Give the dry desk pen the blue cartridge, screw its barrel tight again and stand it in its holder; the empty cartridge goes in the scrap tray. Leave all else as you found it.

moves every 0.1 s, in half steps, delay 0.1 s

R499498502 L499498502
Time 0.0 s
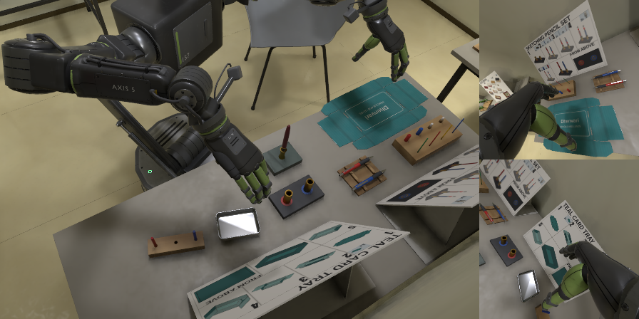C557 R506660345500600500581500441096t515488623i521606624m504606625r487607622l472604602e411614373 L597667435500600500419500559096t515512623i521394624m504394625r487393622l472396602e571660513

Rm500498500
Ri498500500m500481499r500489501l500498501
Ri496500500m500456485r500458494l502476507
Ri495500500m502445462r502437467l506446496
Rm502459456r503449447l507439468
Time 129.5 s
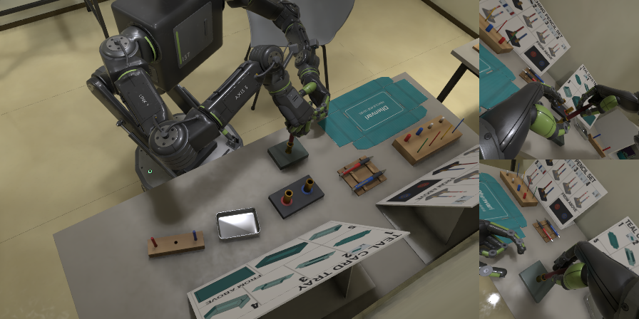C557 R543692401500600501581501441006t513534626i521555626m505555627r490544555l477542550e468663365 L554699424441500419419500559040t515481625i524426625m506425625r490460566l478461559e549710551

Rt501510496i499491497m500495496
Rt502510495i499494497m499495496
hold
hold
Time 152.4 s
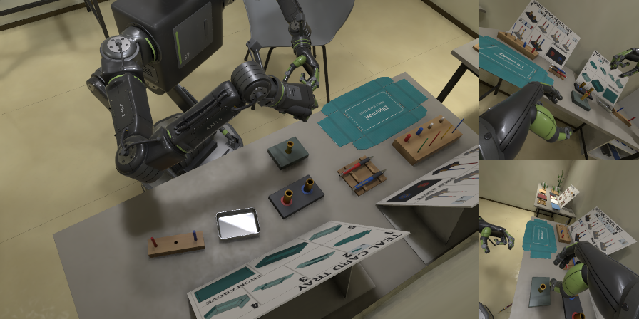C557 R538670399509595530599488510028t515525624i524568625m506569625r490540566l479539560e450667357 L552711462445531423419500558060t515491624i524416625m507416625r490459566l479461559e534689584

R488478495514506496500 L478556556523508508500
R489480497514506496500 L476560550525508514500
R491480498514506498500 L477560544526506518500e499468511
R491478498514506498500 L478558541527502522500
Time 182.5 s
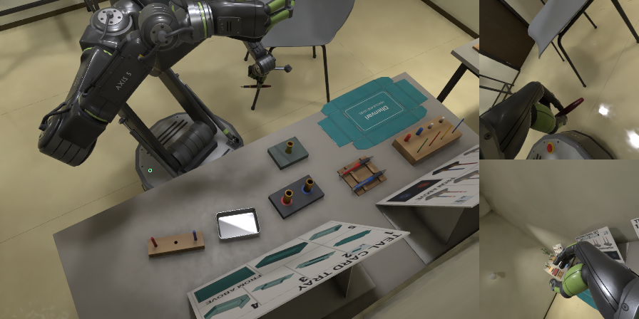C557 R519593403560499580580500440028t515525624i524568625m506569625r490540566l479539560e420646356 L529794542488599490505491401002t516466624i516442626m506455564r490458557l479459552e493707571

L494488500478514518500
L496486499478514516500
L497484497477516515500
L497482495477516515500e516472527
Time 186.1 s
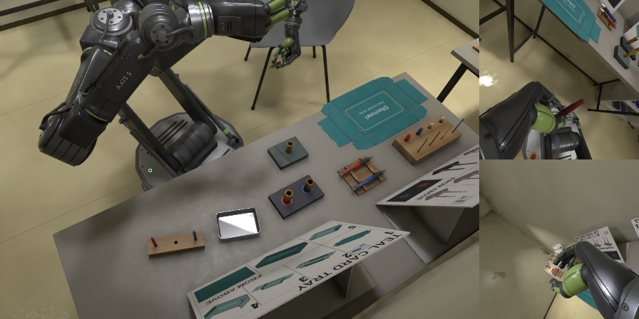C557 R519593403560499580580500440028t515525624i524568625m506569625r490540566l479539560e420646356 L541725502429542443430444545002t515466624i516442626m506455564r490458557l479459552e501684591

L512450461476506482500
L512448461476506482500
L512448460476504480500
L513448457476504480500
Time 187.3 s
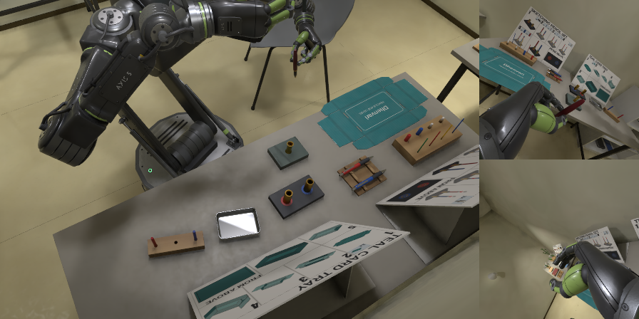C557 R519594403560499580580500440028t515525624i524568625m506569625r490540566l479539560e420646356 L551693468443530423420499560002t515466624i516442626m506455564r490458557l479459552e512700576

L502470423488496509500
L501474425490498509500
L499476426490500509500
L496478422490500509500
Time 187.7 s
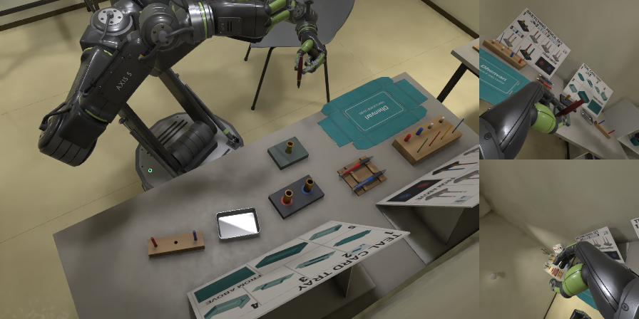C557 R519594403560499580580500440028t515525624i524568625m506569625r490540566l479539560e420646356 L552686451443518420419500558002t515466624i516442626m506455564r490458557l479459552e521706564

L495480421492500508500
L495480421493502506500
L490484418493502504500
L486488417493500504500
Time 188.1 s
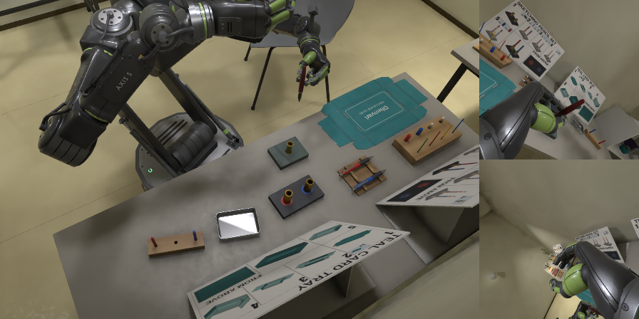C557 R519594403560499580580500440028t515525624i524568625m506569625r490540566l479539560e420646356 L551681433441509420420500559002t515466624i516442626m506455564r490458557l479459552e528711547

L484496417493500506500
L485506421495500505500
L486516431497498503500
L488518441497498503500
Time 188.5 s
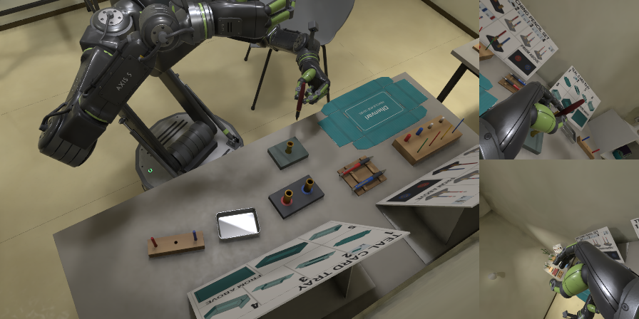C557 R519594403560499580580500440028t515525624i524568625m506569625r490540566l479539560e420646356 L548680415440503420420500560002t515466624i516442626m506455564r490458557l479459552e528715529

L492518455
L493518467
L494514477
L494508485498498501500
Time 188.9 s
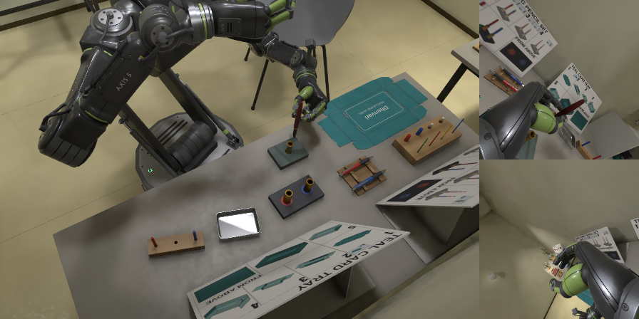C557 R519594402560499580580500440028t515525624i524568625m506569625r490540566l479539560e420646356 L545684404440501420420500560002t515466624i516442626m506455564r490458557l479459552e526716520

L496502493
hold
hold
hold
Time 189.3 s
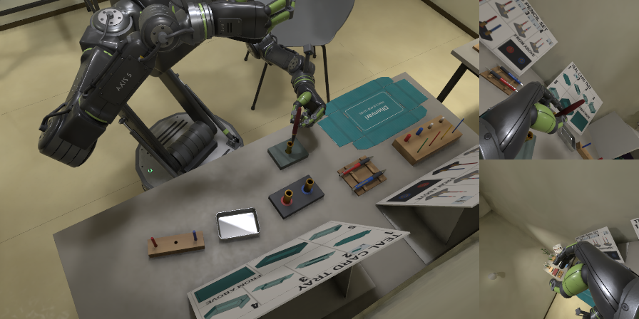C557 R519594402560499580580500440028t515525624i524568625m506569625r490540566l479539560e420646356 L545685401441500419419500559002t515466624i516442626m506455564r490458557l479459552e525717518

hold
hold
L500498506
hold
Lt502492498
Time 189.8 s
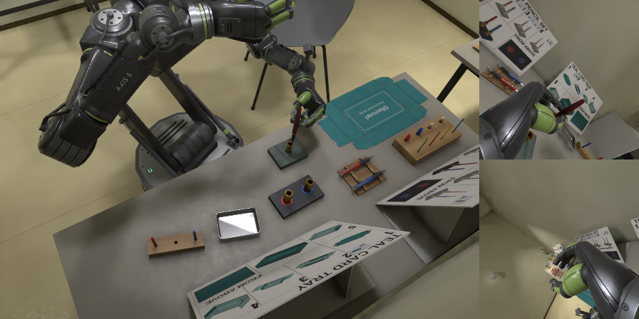C557 R519594402560499580580500440028t515525624i524568625m506569625r490540566l479539560e420646356 L545686401441500419419500559002t515466624i516442626m506455564r490458557l479459552e525717518

hold
hold
hold
L499498504502500501500
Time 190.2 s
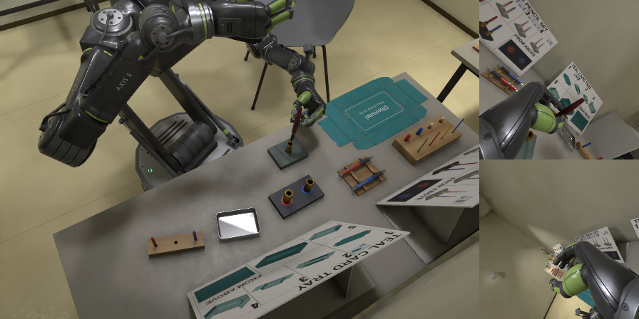C557 R519594402560499580580500440028t515525624i524568625m506569625r490540566l479539560e420646356 L545685402441500419419500559002t516466624i516442626m506455564r490458557l479459552e525717519

L500498506505500503500
L498502507505500503500
L498504507505500503500
L498504507505500503500
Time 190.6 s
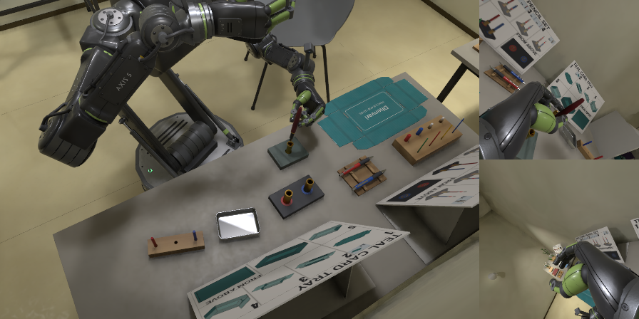C557 R519594403560499580580500440028t515525624i524568625m506569625r490540566l479539560e420646356 L544686402441502420420496559002t516466624i516442626m506455564r490458557l479459552e524717519

L498502507505500503500
L497502505
L499504504
L499506502
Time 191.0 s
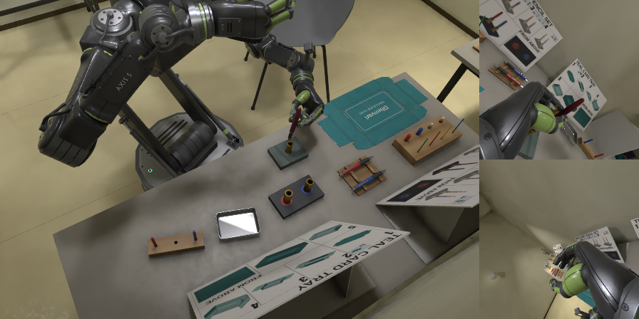C557 R519594403560499580580500440028t515525624i524568625m506569625r490540566l479539560e420646356 L544687403441503420420493559002t516466624i516442626m506455564r490458557l479459552e524717519

L499508502
L499508502
L501508502
L501508504
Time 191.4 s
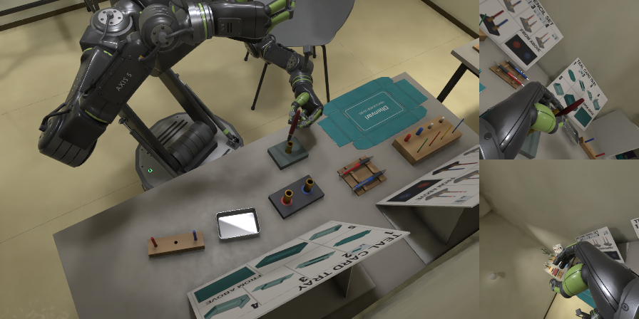C557 R519594403560499580580500440028t515525624i524568625m506569625r490540566l479539560e420646356 L544689403441503420420493559002t516466624i516442626m506455564r490458557l479459552e523718520

L501508504
L499510504
L499498502
Lt498492497
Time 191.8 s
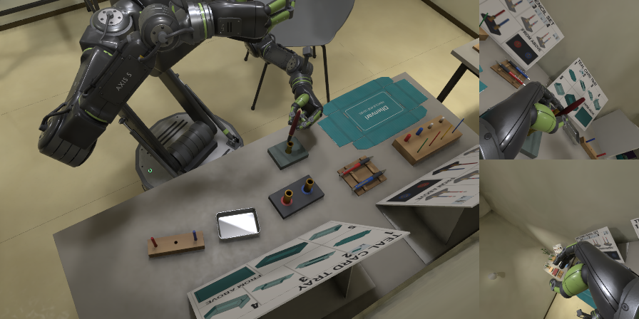C557 R519594403560499580580500440028t515525624i524568625m506569625r490540566l479539560e420646356 L544691403441503419420494559002t518466624i516442626m506455564r490458557l479459552e523718521

hold
hold
hold
hold
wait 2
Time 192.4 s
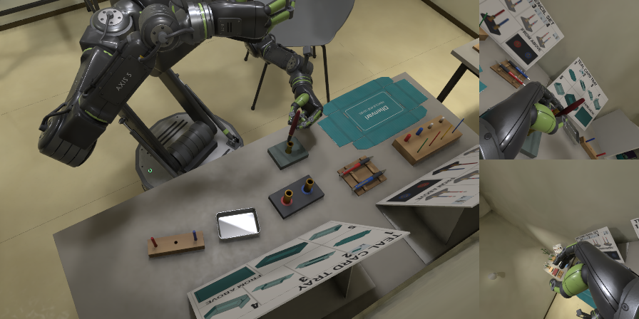C557 R519594403560499580580500440028t515525624i524568625m506569625r490540566l479539560e420646356 L544690403441503420420493559002t516466624i516442626m506455564r490458557l479459552e523718521

hold
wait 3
L501494502
L501490502
L501490502499500498500
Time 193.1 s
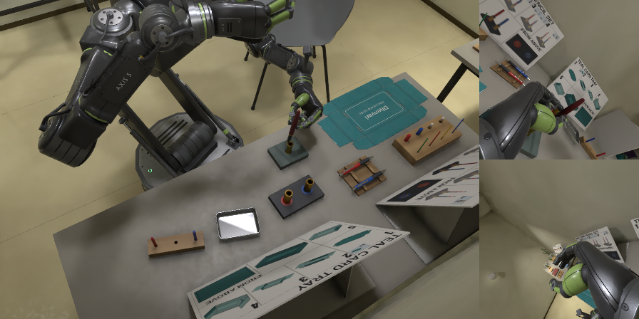C557 R519594403560499580580500440028t515525624i524568625m506569625r490540566l479539560e420646356 L544690403441503420420493559002t516466624i516442626m506455564r490458557l479459552e523718520

L501494502499500496500
L502496501500500494500
L502496501500500494500
L501498502500500494500
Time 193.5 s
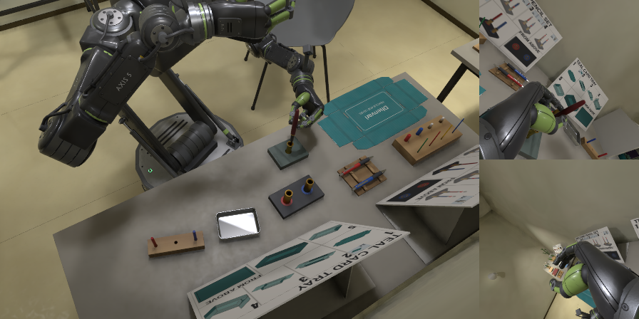C557 R519594403560499580580500440028t515525624i524568625m506569625r490540566l479539560e420646356 L544689403441505420419496559002t515466624i516442626m506455564r490458557l479459552e524717520

hold
L498500501499500498500
L498504501
L499508502
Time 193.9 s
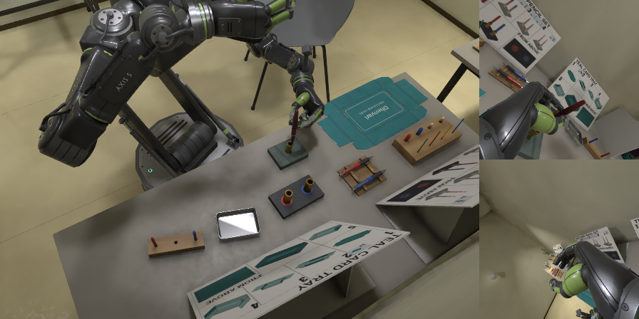C557 R519594403560499580580500440028t515525624i524568625m506569625r490540566l479539560e420646356 L544690403441507420419498559002t515466624i516442626m506455564r490458557l479459552e525717520

L501508502
L501508502
L499508502
L499508502
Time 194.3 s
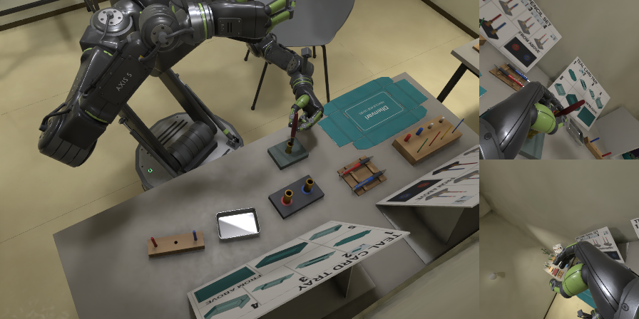C557 R519594403560499580580500440028t515525624i524568625m506569625r490540566l479539560e420646356 L544692403441507420419498559002t515466624i516442626m506455564r490458557l479459552e525717521

L501508502
L501508502
L501506502
L501504502
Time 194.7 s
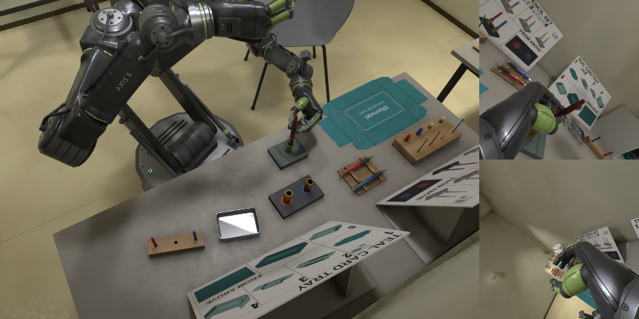C557 R519594403560499580580500440028t515525624i524568625m506569625r490540566l479539560e420646356 L544694403441507420419498559002t515466624i516442626m506455564r490458557l479459552e524717521

hold
hold
hold
L501498504
L501502504t502492498i501508498
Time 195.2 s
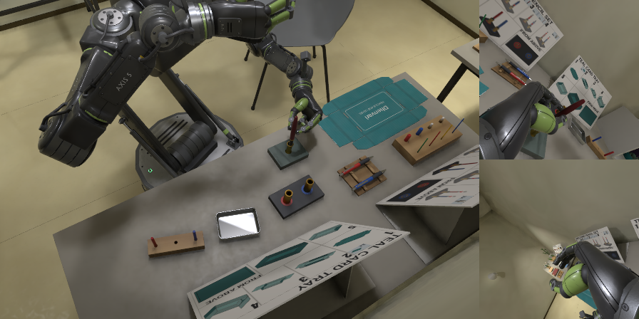C557 R519594403560499580580500440028t515525624i524568625m506569625r490540566l479539560e420646356 L544695403441507420419498559002t515466624i516442626m506455564r490458557l479459552e524717522

L499506502
L499508502
L499508502
L499508502
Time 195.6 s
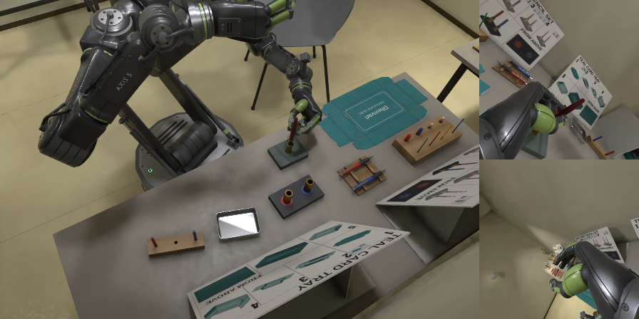C557 R519594403560499580580500440028t515525624i524568625m506569625r490540566l479539560e420646356 L544696403441507420419498559002t516466624i516442626m506455564r490458557l479459552e524717522

L499506502
L501506504
L501504504
hold
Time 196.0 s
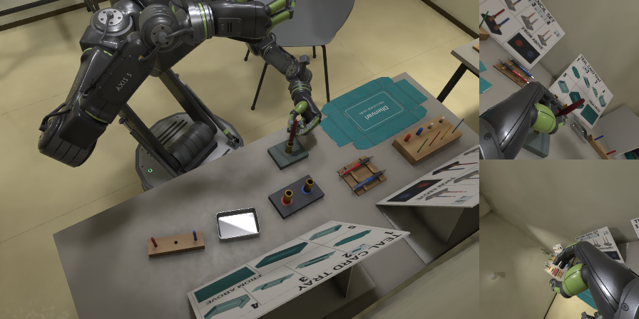C557 R519594403560499580580500440028t515525624i524568625m506569625r490540566l479539560e420646356 L544698403441507420419498559002t516466624i516442626m506455564r490458557l479459552e524717523

hold
R499510502 Lt500495499i501505499
R498524501500502500500t501505499i499498500m500497499r500500499l500500499 Lt500499500i500501500
R500534500500504500500t500501500i499500500m500499500r499500500 Lt500502500i500498500
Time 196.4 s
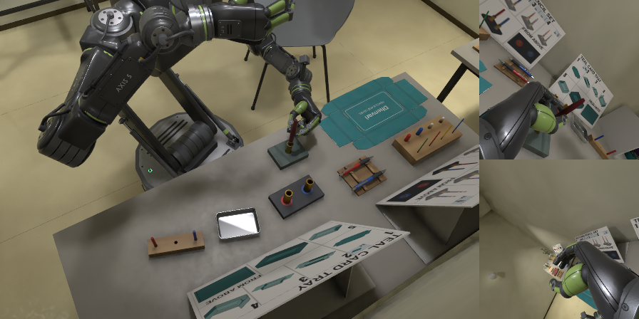C557 R519595402560499580580500440028t515525624i524568625m506569625r490540566l479539560e419646356 L544698403441507420419498559003t517466624i516442626m506455564r490458557l479459552e524717523

R500540500500504500500t500506499i499498500m500497499r500500499l500500498 Lt500504500i499496500
R498544501500504500500t500497501i500501501m500501501r500500501l500500501 Lt500508500i499490499m500500502r500500501l500500501
R498548501500504500500t500503500i500498500m500498500r500501500l500501500 Lt499515500i499483499m500501505r500500502l500500503
R498554501500506500500t500498501i501500500m500501501r500500501l500500501 L501498504t499510500i499487499m500500504r500501506l500501503
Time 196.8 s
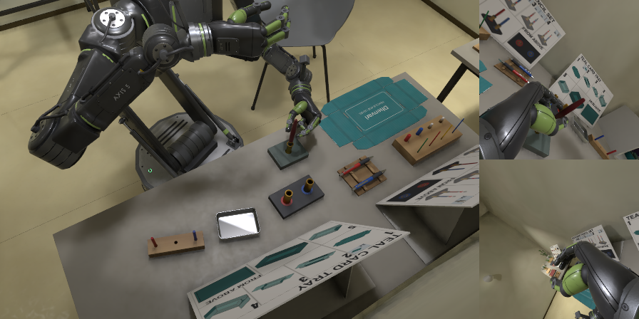C557 R519605402563499578578500437024t515528624i523567626m506567625r490540566l479539559e413649357 L544698403441507420419498559012t516472624i516435626m506455565r490458558l478459553e524717523

R500560500498506501500 L502500506t499506500i500493500m500501506l500501503
R500562500498506501500 L502500508498500501500i500499500m500501505r500500504
R502564499500506500500t500499500 L504498507r500500502l500500502
R504566501501506502500 L506500507i500501500m500500502r500500502
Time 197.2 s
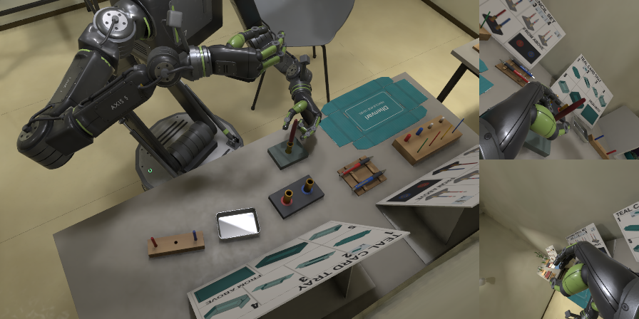C557 R519619401566499575575499434025t515527624i524567625m506567626r490540566l478539560e406653359 L545699404441506420419498559025t515481624i515425626m506457572r490459563l478460556e524717524

R506568498501506502500 L506500509498500501500l500500502
R505570497500506500500 L507500511r500500502
R503574497500508500500 L507500511498500501500m500500501r500501501
R503574497500508500500 L507500511l501501501
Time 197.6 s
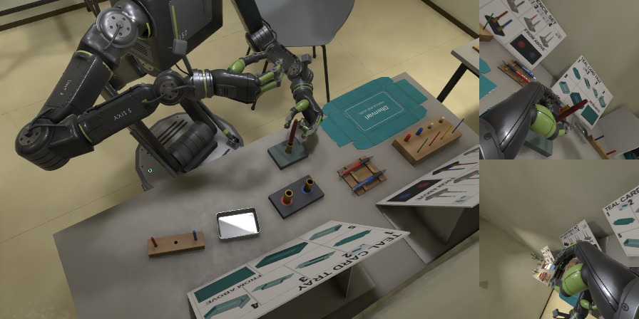C557 R520635400570499572572500430025t515526624i524567625m506567626r490540566l478539560e402658361 L546699405441506420419499559025t515481624i515426626m506457574r490459566l478460558e525717525

R503572497498508501500 L507502511498500501500l501501501
R501572496498508501500e487544520 L509502512
R501572496500506500500 L509502512498500501500
R503574495500506500500 L509504510496500501500
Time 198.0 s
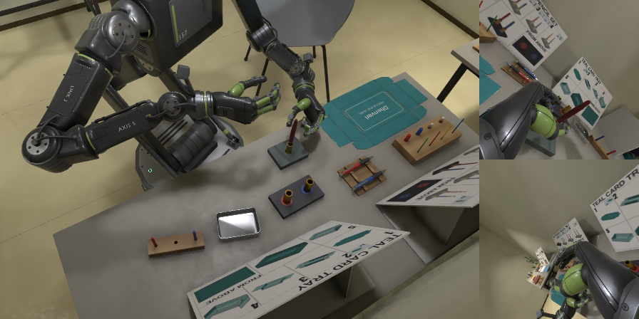C557 R521651398574500568568500426025t515526624i524567625m506567626r490540566l478539560e399669365 L548699407441505419419499559025t515481624i515426626m506457574r490460566l479461559e525716527

R503576495500508500500 L507506511
R507570496500508500500 L505504511
R512566499500506500500 L505504511498502501500
R519562501498506501500 L505508509
